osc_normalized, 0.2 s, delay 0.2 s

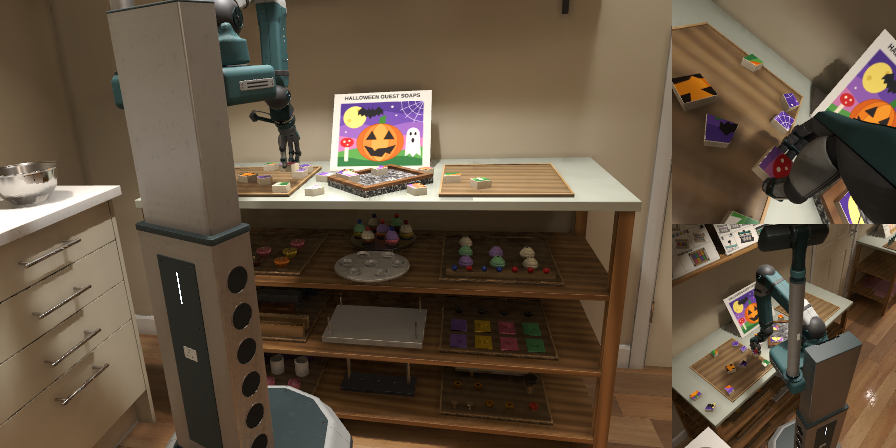R 432 149 80, -15 2 -99, 96 24 -14, 35, tips 15 21 124, 21 71 125, 4 71 125. Base. Camera -831 -954 402, 77 56 -31, 57 -82 -6

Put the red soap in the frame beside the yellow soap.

[0.079, -0.375, -0.004, -0.005, -0.006, -0.232, 0.57, 0.000, 0.000, 0.000, 0.000, 0.000, 0.000, 0.000, 0.000, 0.000, 0.000, 0.000, 0.000]
